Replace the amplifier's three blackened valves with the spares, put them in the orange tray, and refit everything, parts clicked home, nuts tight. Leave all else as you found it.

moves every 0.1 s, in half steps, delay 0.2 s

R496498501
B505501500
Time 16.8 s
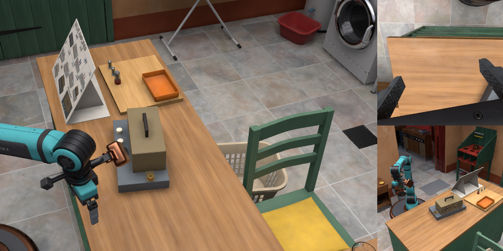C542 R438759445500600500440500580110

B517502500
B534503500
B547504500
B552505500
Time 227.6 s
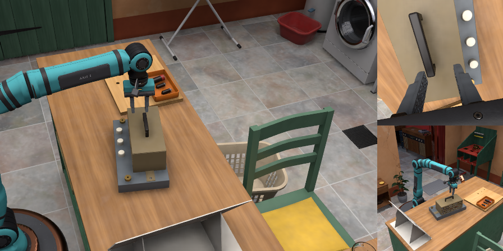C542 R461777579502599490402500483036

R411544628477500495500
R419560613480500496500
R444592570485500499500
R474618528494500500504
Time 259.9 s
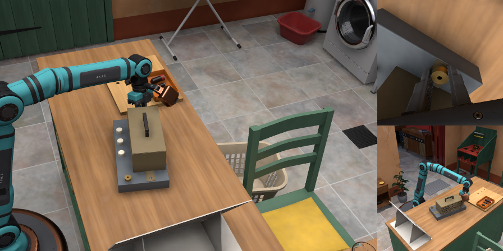C542 R465813603505597474558518580025

R500498500498454511500
R499500498495418521500
R497500499493386530500
R497498499495374534500
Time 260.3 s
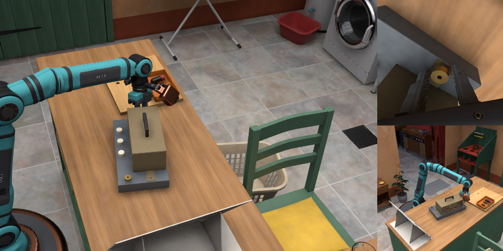C542 R465813603505597474537522590034

R497498499495370535500
R499496498495368535500
R499496498495368534500
R499496498495368534500
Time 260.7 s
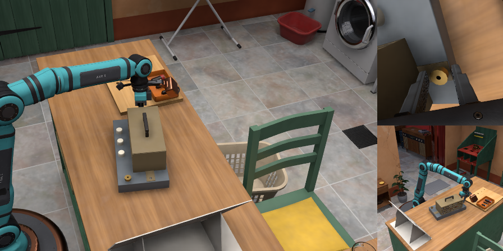C542 R465813603505597474461525588034

R499498498493370534500
R499498498494370536500
R500498500494370536500
R499498498494370536500
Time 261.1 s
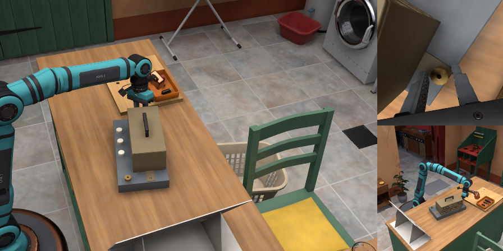C542 R465813603505596474411516542034

R499498498494368536500
R499498498494368536500
R499496498494368536500
R499496498493370534500
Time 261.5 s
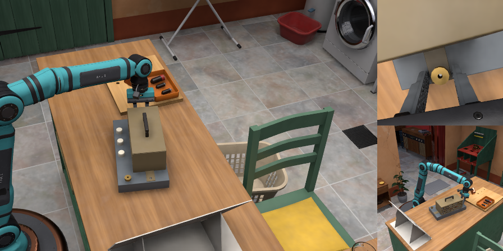C542 R465813603505597474410493457034

R497496497493370534500
R497498497493370534500
R499498498493372534500
R499498498495400527500
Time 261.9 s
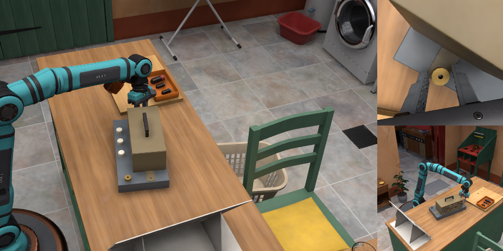C542 R465813603505597475468477408034

R500498500495438517478
R497498499498482505500
R498498501501514496500
R497498499504556486500
